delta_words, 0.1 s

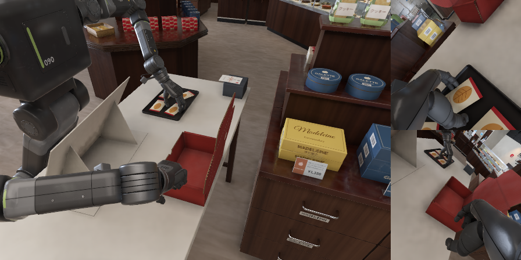R -74 529 404, 3 99 10, 31 -10 94, 25, tips 15 19 124, 15 74 125, 6 44 75, -10 40 66, -22 39 60. L -102 651 1001, 3 100 5, -86 0 52, 63, tips 15 -8 124, 23 -86 125, 6 -86 125, -10 -41 66, -21 -39 60. Base. Camera 1470, 0 62 78, 100 -1 0

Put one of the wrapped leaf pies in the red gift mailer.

R right 0 open 1t500500500i500500500m500501501r500500499l500501500 L down 1 tipaway 0 open 1t500500500i500500500m500500500r500500500l500500500 B500500500
